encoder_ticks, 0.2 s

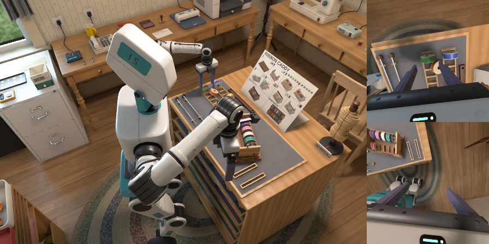R joints -4 137 38 98 -37 105 -146, 326 -295 417, 0 0 -100, 0 -100 0, 128. L joints 104 84 -104 100 91 -89 127, 396 485 98, 0 0 -100, 93 36 0, 74. Torso joints 347. Base. Camera 174 -797 1212, 3 66 -75, 99 -11 -6
2003,3601,2476,3168,1625,3239,386,128,3231,3002,861,3186,3086,1031,3493,74,347,0,0,2048

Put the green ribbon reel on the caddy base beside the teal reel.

2003,3602,2476,3169,1624,3239,386,128,3227,3010,863,3171,3081,1030,3478,74,347,0,0,2048
